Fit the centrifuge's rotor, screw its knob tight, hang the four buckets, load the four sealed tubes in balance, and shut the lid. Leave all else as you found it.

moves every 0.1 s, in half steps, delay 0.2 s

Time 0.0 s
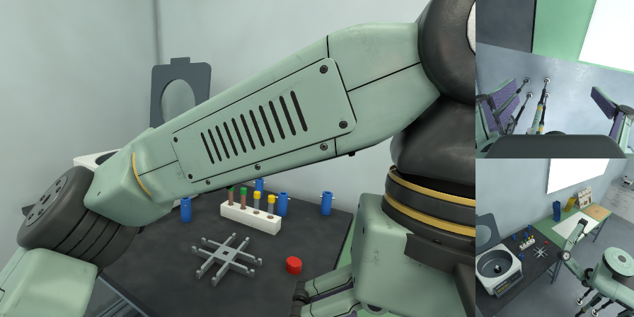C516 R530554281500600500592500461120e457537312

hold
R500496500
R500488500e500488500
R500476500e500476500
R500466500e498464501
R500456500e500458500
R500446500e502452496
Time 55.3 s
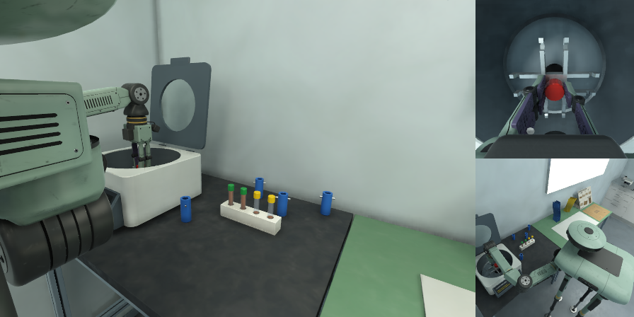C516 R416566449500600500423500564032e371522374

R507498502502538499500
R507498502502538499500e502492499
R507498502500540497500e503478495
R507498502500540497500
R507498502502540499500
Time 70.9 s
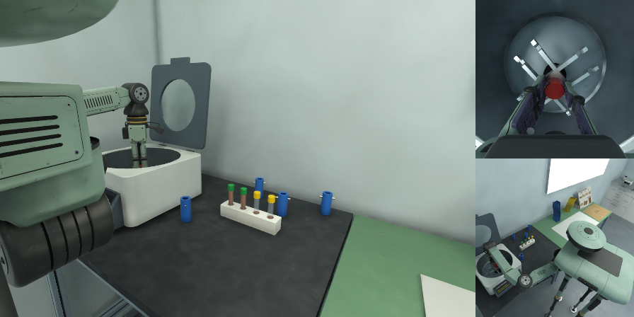C516 R417566450500600500475500597032e371522374

R503498500502538499500
R502498499502538499500
R502498499500540500500
R502498499500540500500e500488497
R502498499500538500500e502476493
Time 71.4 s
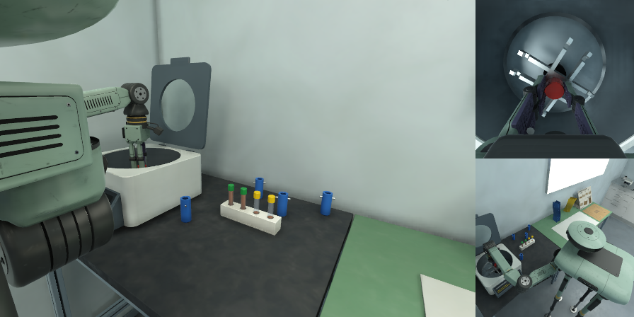C516 R417566450500600500514500599032e371523374

R502500499500538500500
R502500499500536500500
R502500499500524500500
hold
hold
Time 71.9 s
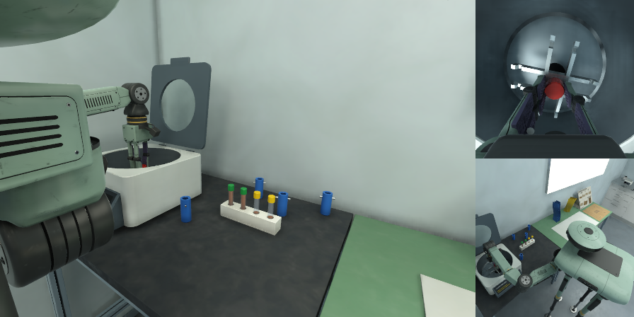C516 R417566450500600500541500591032e371521374

R502498499500514500500
R502498499500530500500
R502498499500538500500
R503498500500540500500
R503498500500538500500
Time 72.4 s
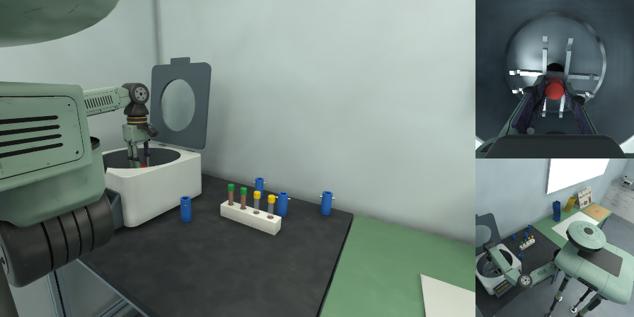C516 R417566450500600500556500583032e371522374

R502498499500538500500
R502498499500538500500
R502498499500538500500
R502498499500540500500e500488497
R500498500500538500500e502474493
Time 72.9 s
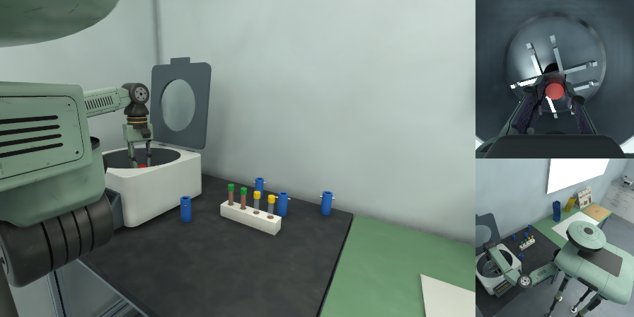C516 R417566450500600500581500559032e371524374

R500498500500538500500
R500498500500538500500
R502498499500540500500
R502498499500540500500
R502498499500540500500
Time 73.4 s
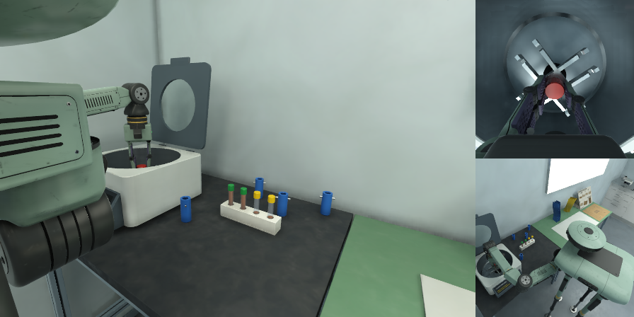C516 R417566450500600500597500524032e371521374

R502498499500538500500
R500498497500538500500
R500498497500538500500
R499498498500538500500
R499498498499536498500
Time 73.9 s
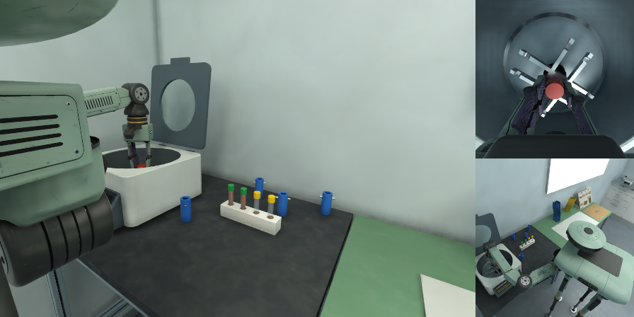C516 R417566450500600500600500493032e371523374

R499498498500522500500
hold
hold
hold
R499498498500500500518
hold
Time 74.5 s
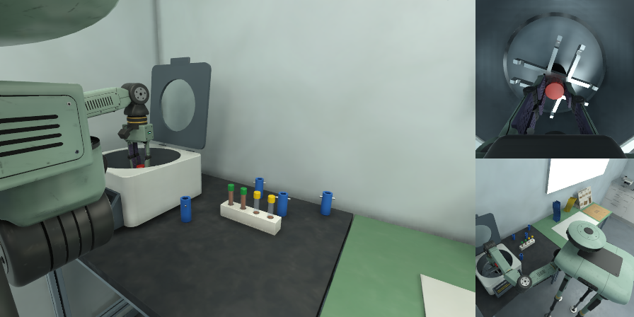C516 R417566450500600501597500476032e371524374

hold
hold
hold
hold
R500500500500492500500
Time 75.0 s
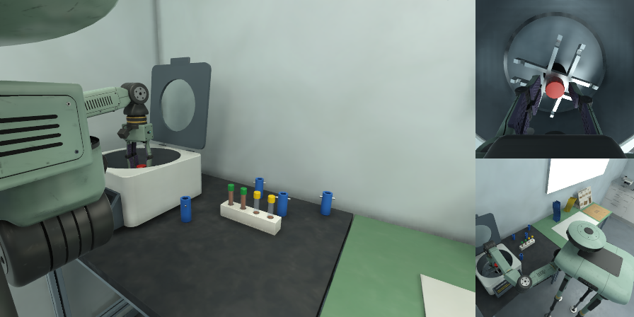C516 R417565450500600501597500475050e371524374

R501500502500456500500
R501500502499416498500
R501500502499394498500
R500500500500390500500
R500502500500390500500
